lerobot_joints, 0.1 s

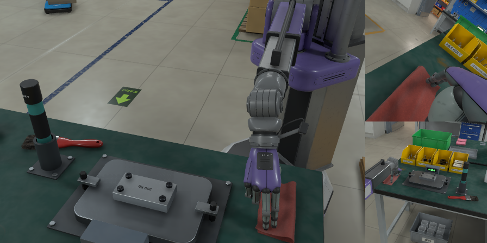R joints -43 89 197 12 -55 -11, 581 573 816, -9 5 -99, 61 79 -2, 93, tips 15 -10 122, 24 103 119, 7 107 122, -8 32 78, -18 32 70. Torso joints 526. Camera 1022 979 1425, -39 -73 -56, -89 46 1
{"j1.pos": -43.3, "j2.pos": 89.2, "j3.pos": 197.5, "j4.pos": 12.3, "j5.pos": -54.5, "j6.pos": -10.7, "grip.pos": 100, "thumb_x.pos": 14.8, "thumb_y.pos": -9.9, "thumb_z.pos": 122.5, "index_x.pos": 23.8, "index_y.pos": 103.1, "index_z.pos": 119.3, "middle_x.pos": 6.6, "middle_y.pos": 106.9, "middle_z.pos": 122.5, "ring_x.pos": -8.3, "ring_y.pos": 31.6, "ring_z.pos": 78.1, "little_x.pos": -18.3, "little_y.pos": 32.3, "little_z.pos": 70.0, "t1.pos": 526.3}

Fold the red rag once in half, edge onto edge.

{"j1.pos": -43.4, "j2.pos": 89.1, "j3.pos": 201.0, "j4.pos": 12.2, "j5.pos": -54.7, "j6.pos": -10.6, "grip.pos": 100, "thumb_x.pos": 15.0, "thumb_y.pos": -9.3, "thumb_z.pos": 122.5, "index_x.pos": 23.7, "index_y.pos": 102.5, "index_z.pos": 119.5, "middle_x.pos": 6.3, "middle_y.pos": 107.9, "middle_z.pos": 122.3, "ring_x.pos": -8.3, "ring_y.pos": 31.6, "ring_z.pos": 77.9, "little_x.pos": -18.0, "little_y.pos": 32.3, "little_z.pos": 69.9, "t1.pos": 526.2}
